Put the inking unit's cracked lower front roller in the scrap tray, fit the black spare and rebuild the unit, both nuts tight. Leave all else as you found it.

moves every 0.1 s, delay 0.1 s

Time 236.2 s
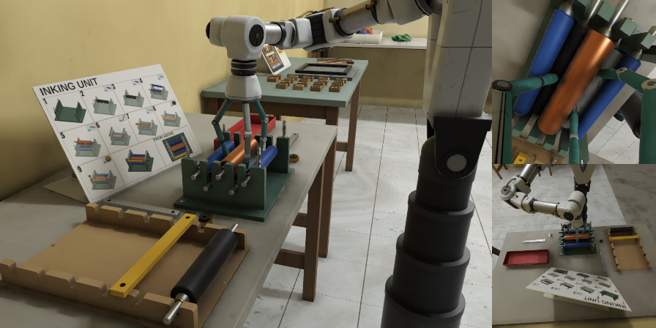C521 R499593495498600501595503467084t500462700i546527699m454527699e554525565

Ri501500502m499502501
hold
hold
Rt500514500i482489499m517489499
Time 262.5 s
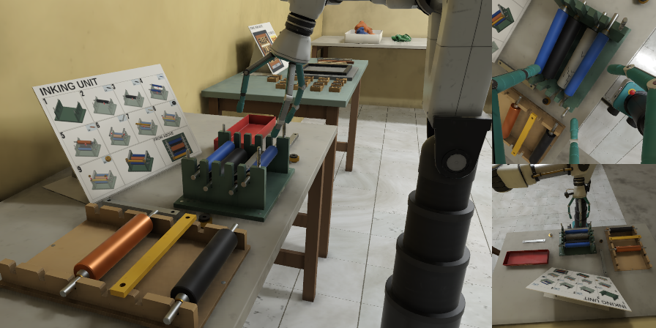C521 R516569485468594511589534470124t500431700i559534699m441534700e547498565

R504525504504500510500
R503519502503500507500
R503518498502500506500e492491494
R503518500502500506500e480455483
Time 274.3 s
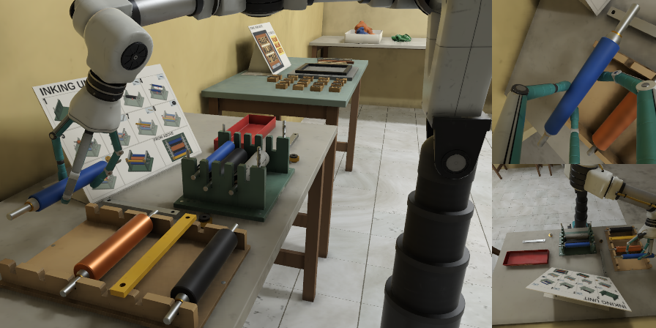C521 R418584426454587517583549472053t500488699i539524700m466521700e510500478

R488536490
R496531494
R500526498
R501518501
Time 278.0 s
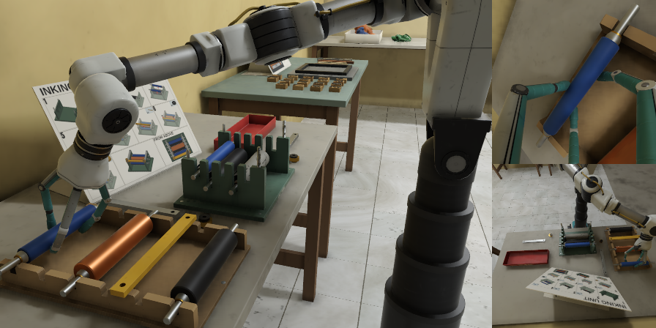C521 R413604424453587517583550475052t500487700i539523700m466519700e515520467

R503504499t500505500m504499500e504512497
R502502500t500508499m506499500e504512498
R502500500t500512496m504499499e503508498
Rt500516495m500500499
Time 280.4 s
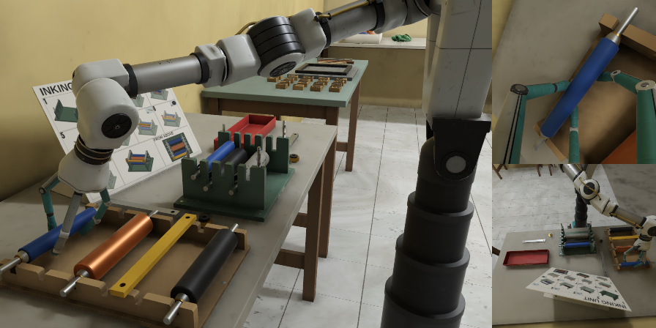C521 R413606424453586518583550476051t500487699i538523700m467519700e517524467

Rt500505500e499498501
R504499501t500508500
Rt500513498
Rt500517495
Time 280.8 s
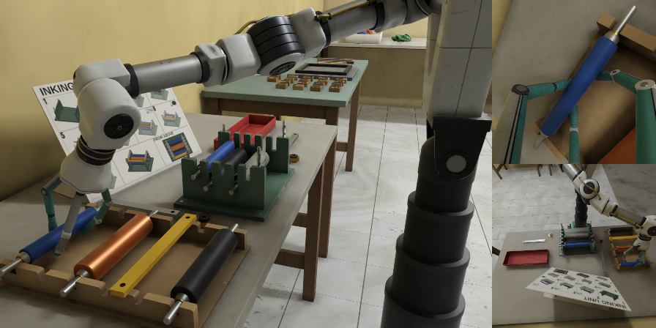C521 R414606424453587518583550476051t500485702i538521700m467519700e517524468

Rt500519492
hold
hold
Rt500503498
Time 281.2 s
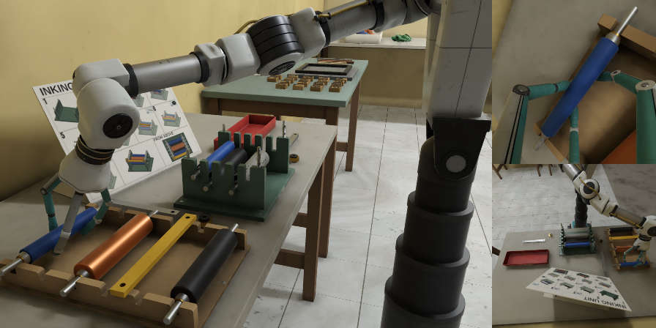C521 R414606424453586518583550476050t500487701i538523700m467519700e517524468

Rt500505497
R503499500t500505497i500494500
Rt500504499i500499500
Rt500502500i500502500
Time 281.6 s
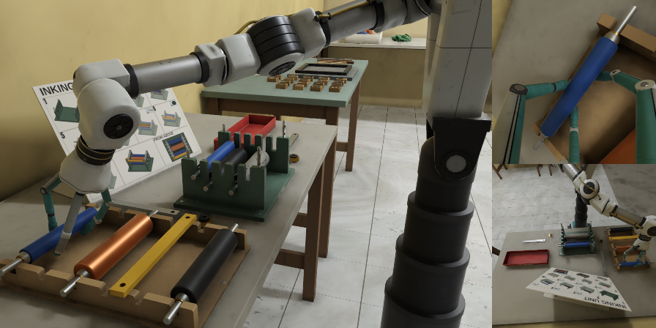C521 R414606424453587518583550476052t500485700i538521700m467519700e517524468

Rt500501500i501502500m499501500
Rt500501500i503502500m498502500
R502497500t500499500m497502500e498495499
R502496500t500495499i505503500m494503500e498494500
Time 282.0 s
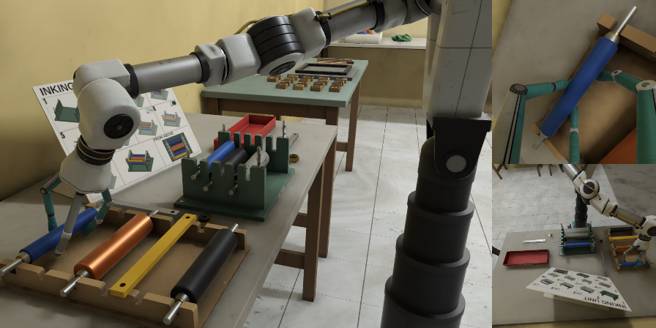C521 R414606424453587518583550476056t500483701i540524700m466520700e516524468

R502495500t500483499i509505500m491505500
R503494501t500475499i514507500m487507500
R504494500t500473499i515508499m485508499
R504493499t500478499i515508499m485508499
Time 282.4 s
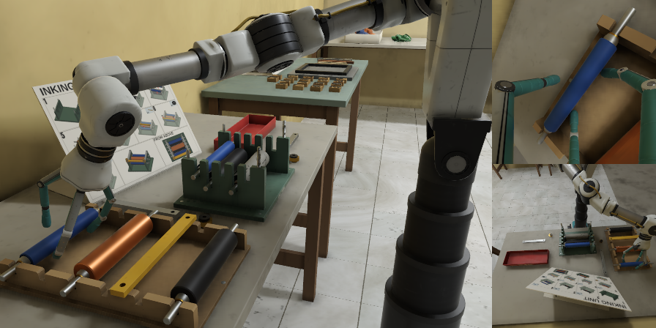C521 R415605424453586518583550476094t500457700i554531700m452528700e516523469

R506491497t500482500i515508500m485508500
R507489497t500484500i515508500m486508500
R509485497i508505500m491505500
R510483498i502501500m497502500
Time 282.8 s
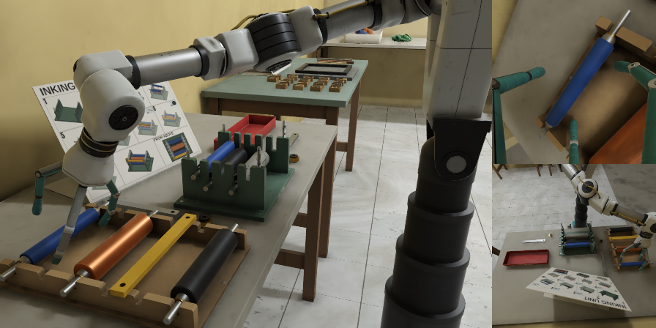C521 R417601423453586518583550476135t500436699i571541700m434538699e515522472

R508487499i498499500m502499500
R505493499i497498500m503498500
Ri496498500m504498500
Ri496498500m504498500
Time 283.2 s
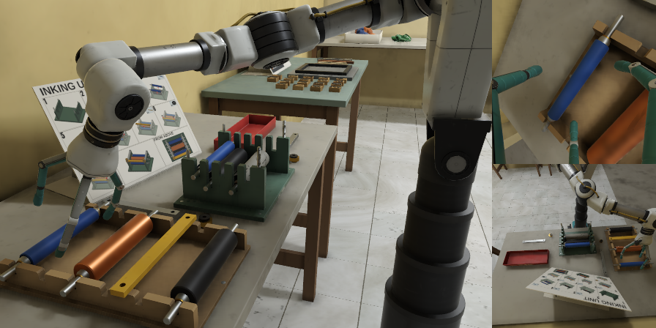C521 R418598423453586518583550476131t500435699i568539700m437536699e514522475

Ri496498500m504498500
Ri496498500m504498500
Ri496498500m504498500
Ri496497500
R501499499i496497500
Ri496497500
Ri496498500
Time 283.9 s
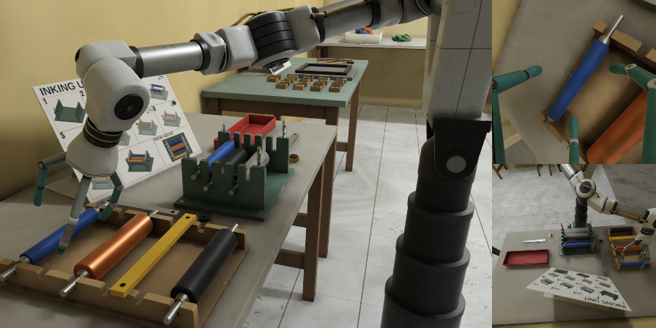C521 R418598423453587518583550476121t500435699i560535700m443533699e514522474

R501499500
hold
hold
R505491500t500494500i504502500m495502500
R509482500t500493500i505503500m495503500
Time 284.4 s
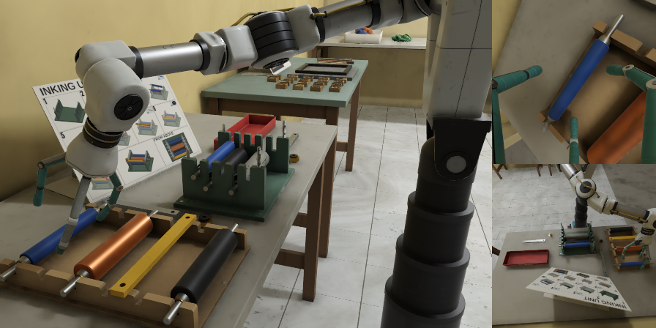C521 R419597423453587518583550476124t500431699i559534700m441534699e514522475

R516470500
R522462500
R531457502
R539457506499501499500
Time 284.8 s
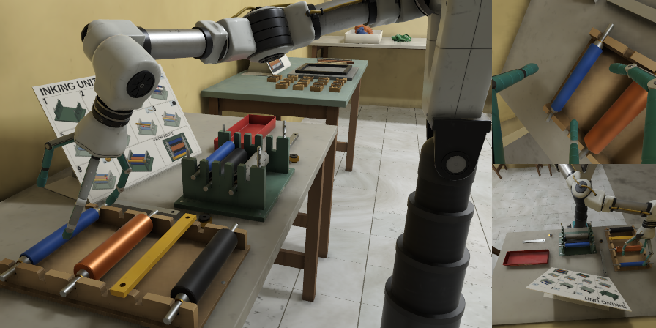C521 R426585423453586518583550476131t500428699i562536700m438536699e513519483

R546463513499501498500
R550470520498501497500
R551475525498501497500
R550477526498501496500
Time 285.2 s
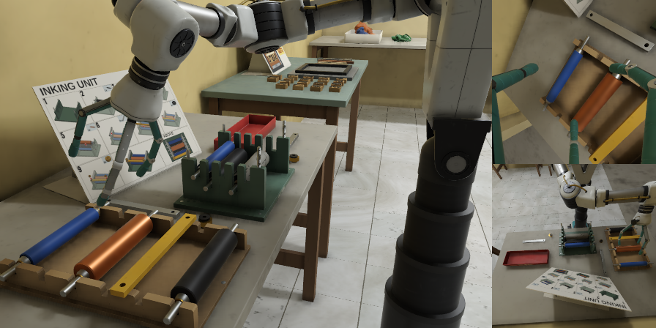C521 R443574429454587516584548474131t500428699i562536700m438536699e513517499

R550477525498502496500e503488540
R550477525498502496500e504482538
R550477525e504474538
R550478526498501496500e506469538
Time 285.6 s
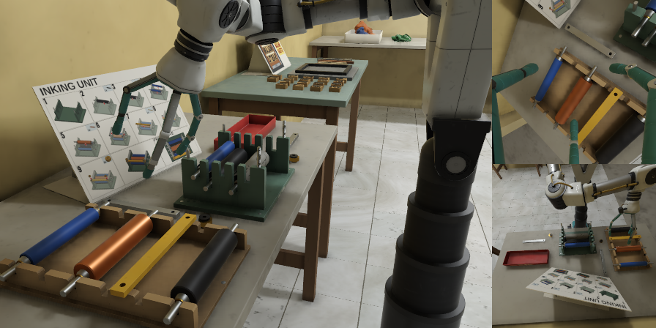C521 R461566438457589514585545472131t500428699i562536700m438536699e514511514

R548483531e509471541
R545489538499501496500e514473546
R541495543499501496500e519477548
R538497546500501496500e523485549
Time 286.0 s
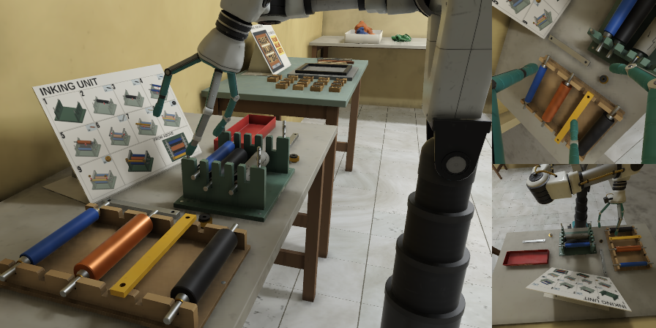C521 R479561453460591512586542470131t500428699i562536700m438536699e519501530

R537500547500500496500e528495550
R536502548500500496500e532501551
R536503548499500496500e536503551
R536503548e540503550
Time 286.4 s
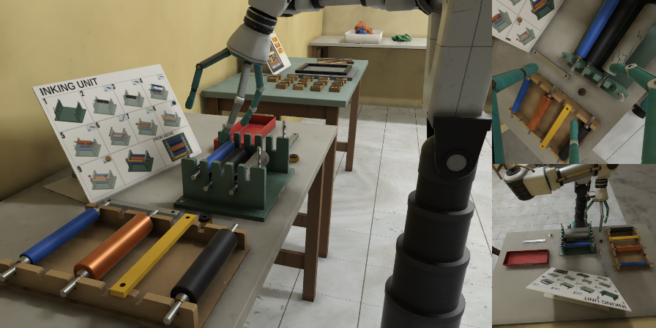C521 R491562469463592511587538470131t500428699i562536700m438536699e530500548

R537500547500500497500e544501549
R536499546e548499546
R534504541e548501541
R530514534501501500500
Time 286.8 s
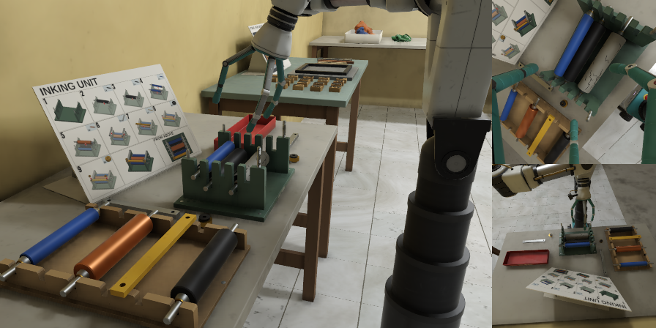C521 R504563486465593511588537470131t500428699i562536700m438536699e547500565

R523532521502501504500
R516547509503500508500
R512554500505500512500
R510550497505500514500e502532496
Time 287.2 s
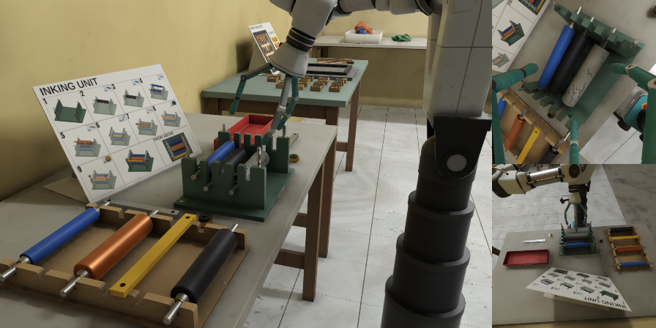C521 R510578492458589514585545471131t500428699i562536700m438536699e554509569

R508538496505500513500e497522494
R506526494503500511500e483495489
R504519495503500509500e464461479
R503518498503500508500e452446468
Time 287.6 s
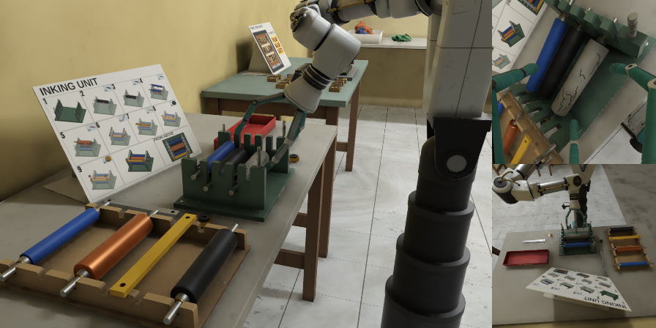C521 R512589491445581518577558473131t500428699i562536700m438536699e547510564

R499518502503500506500e461455470
R494521505502501503500e481480483
R490519506e497496497
R491515504e503502503
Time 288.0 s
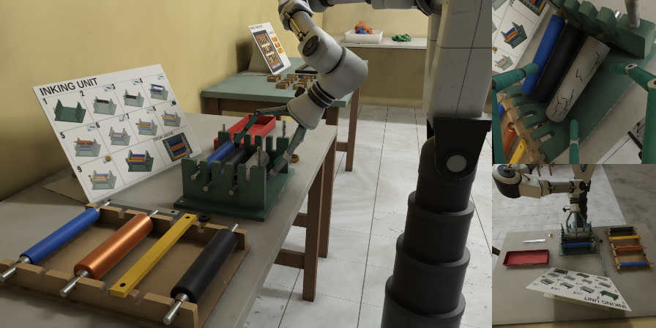C521 R509596492440577520573563474131t500428699i562536700m438536699e537500556

R495508502e504502504
R498503500e503500504
hold
hold
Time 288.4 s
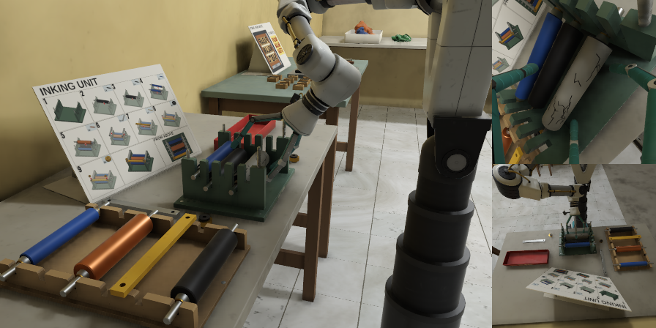C521 R508599493440578520573563474131t500428699i562536700m438536699e537500556

hold
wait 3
R500499498
hold
R501499498
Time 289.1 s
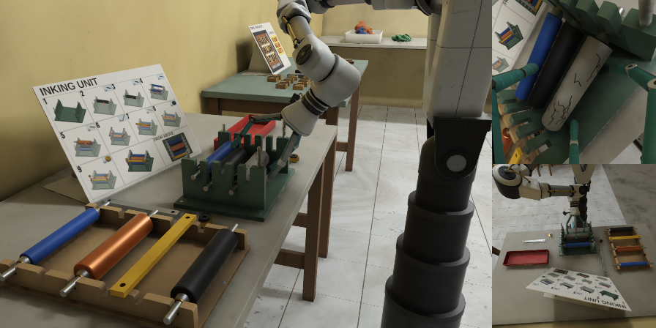C521 R508599493440578520573563474131t500428699i562536700m438536699e537500556

R501499498
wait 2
R499500497
R497500495501500499500
R496502496
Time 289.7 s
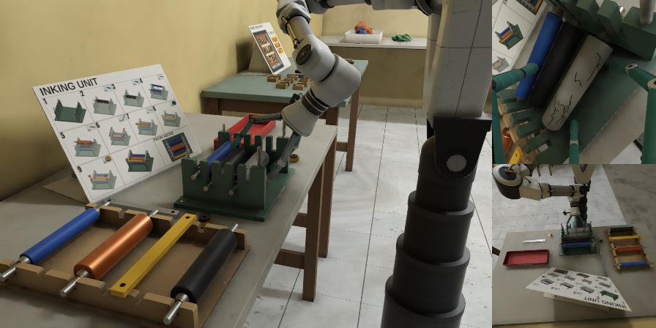C521 R508599492440578520573563474131t500428699i562536700m438536699e536501555

R496503498
R497504500
R498503501
R499503500
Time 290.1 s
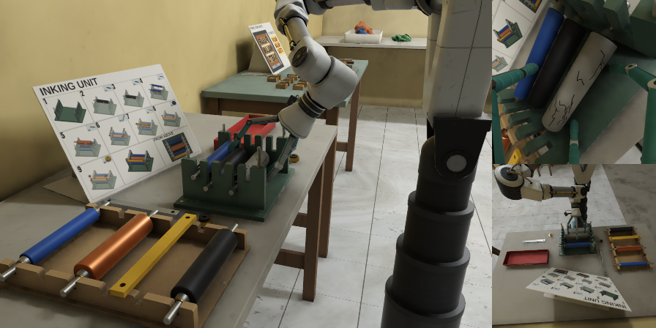C521 R506600492441578521574563475131t500428699i562536700m438536699e536501555

R499503499
hold
hold
hold
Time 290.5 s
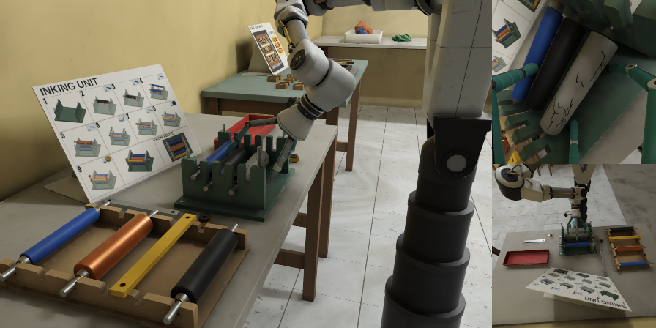C521 R505601492441578521574563475131t500428699i562536700m438536699e536502555

R501499499t500514500i490494500m511493500
Rt500528501i480488501m520488501
Rt500528500i481489500m519489500
Rt500523500i488493500
Rt500520499i495497499m506496499
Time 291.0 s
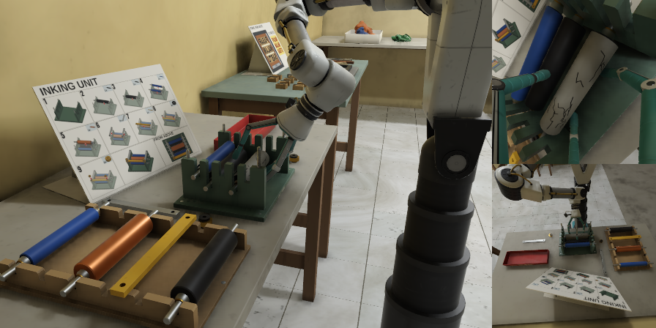C521 R506601492441578521574562475084t500456700i544526700m456526700e536502555

Rt500518500i494496499m507495499
Rt500512500i492494498m508493499
Rt500509500i492493499m508492500
Rt500513498i493492499m507491500
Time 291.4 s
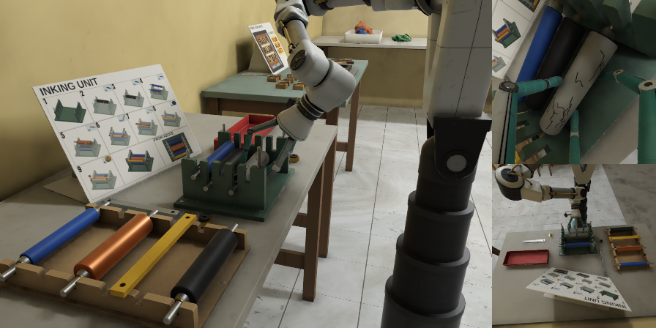C521 R506601492441578521574563475069t500472701i540525699m460525699e536502555

Rt500518497i494491500m507490500
Rt500522494i496490500m506489499
hold
Rt500505498i501498500m499498500
Rt500508497i502496500m498496499
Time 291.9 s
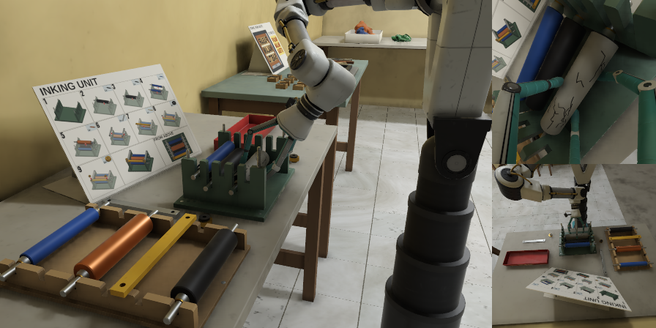C521 R505601492441578521574563475068t500474701i540526700m460526700e536502555

Rt500511496i502494500m498494499
Rt500515495i502492500m498491499
Rt500519495i503490500m499489499
Rt500522494i502488499m500487499
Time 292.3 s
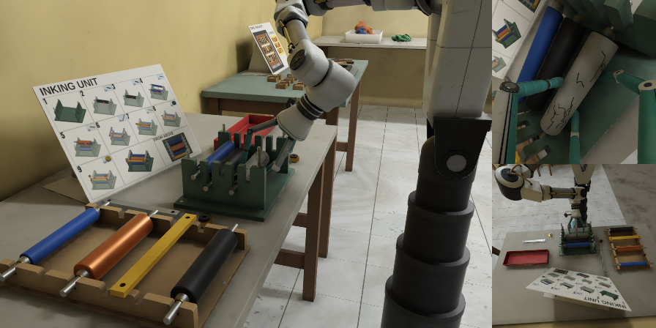C521 R505601492441578521574563475069t500474699i541525699m459525699e536502555

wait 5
R501498498
R501496498
R501494498
R501493499
R501491499t500505500i499496500m501496500
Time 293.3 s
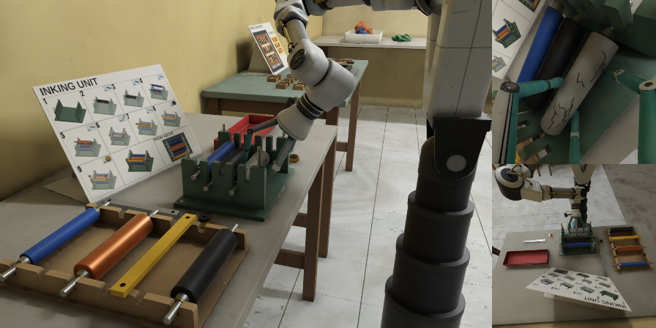C521 R505601492441578521574562475069t500475699i541526699m459526699e536502555

R501490499t500507500i498493500m502493501
R501489498t500509500i498490500m502490501e501491502
R501490499t500512498i498487500m503486500
R501491498t500515497i498484500m503484500
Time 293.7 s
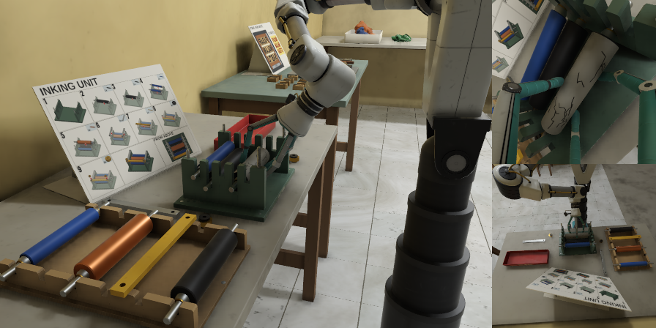C521 R506598492441578521574562475069t500474702i541526700m459526700e536499555

Rt500518494i498483499m503481498
hold
hold
Rt500506497i499497498m500497498
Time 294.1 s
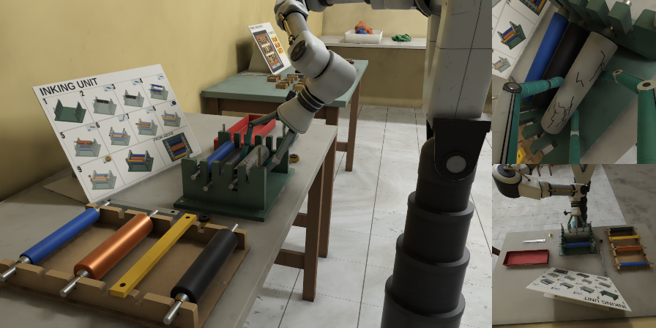C521 R506597492441578521574562475068t500474701i541525700m459525700e536499555

R501497499t500510496i499496498m500496497
R501494499t500513495i499494497m500494497
R501491499t500515495i499490498m501490498
R502487498500500499500t500517495i499486499m502486499
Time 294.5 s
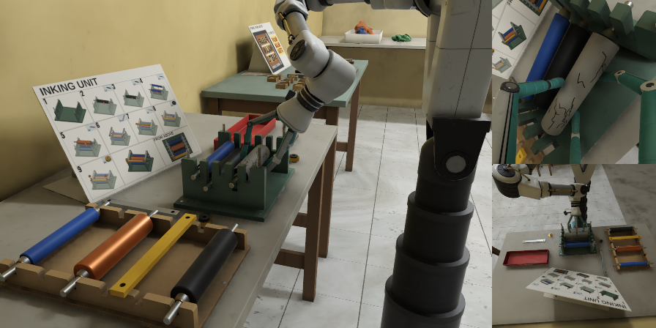C521 R505596492441578521574562475069t500476699i541527698m459527698e536498555

R502485498500500498500t500518496i499483500m502482500
R501482498499500497500
R500481498499500496500e509481508
R499480499499500495500e510478509
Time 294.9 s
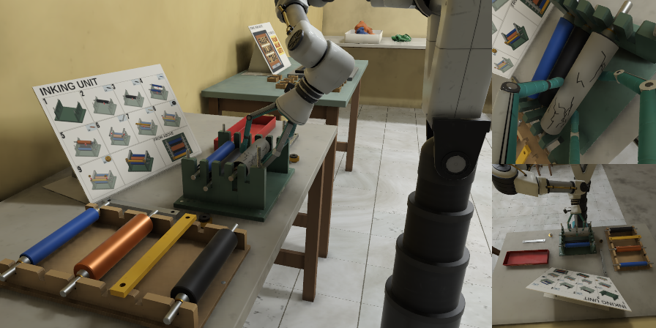C521 R506591492444580520576560474069t500475700i541526699m459525699e538493557

R499481499499500495500t500506499i500496501m501497501
R499481499498500495500t500509499i499494501m502495501
R499481500498500495500t500511498i499492501m503492501
R499486500t500514497i498488500m503488500
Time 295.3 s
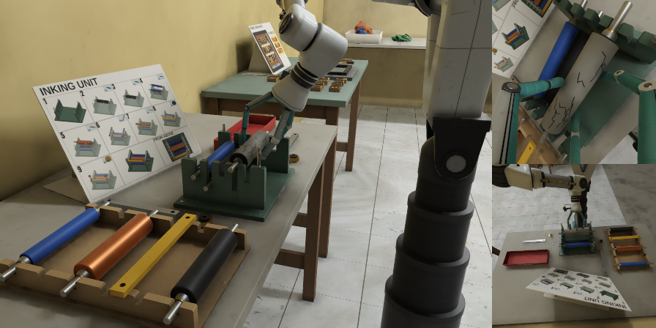C521 R505585492449584518580554473069t500475701i541527700m459527700e541487560

Rt500516496i498485499m503485499
Rt500518494i497482497m503482497
hold
Rt500504499i499497499m500496499
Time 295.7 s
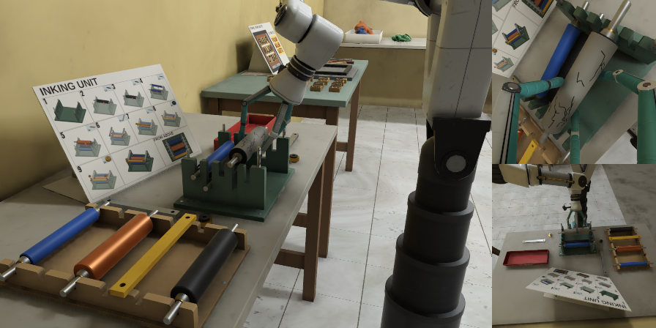C521 R505584492450585518581553473068t500474700i541525700m459525700e542486560

R501497498t500508498i499497499m500496499
R499494498500500499500t500512497i499496499m501494499
R497490499499500498500t500515495i499492499m502491499e507490505
R494484500499500496500t500517495i498488500m502488500e511484507
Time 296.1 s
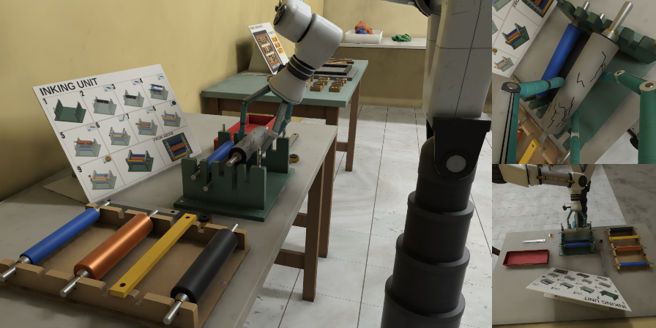C521 R504583492452586518581552472069t500476700i541528699m458527699e543484561

R491479500498500494500t500519495i498484500m503485500e515481510
R487474501497500492500
R486470504497500491500
R488471514497500490500
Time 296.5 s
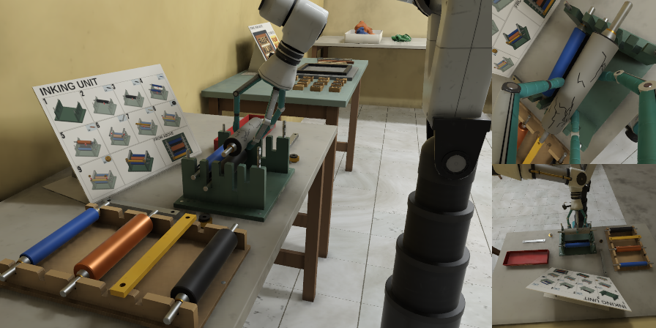C521 R501575493460590515585543471069t500476700i541526700m459526700e547478563

R492477525497500491500
R497484538497500492500e547500531
R501491547497500493500e552505531
R504494552497500493500e554508529
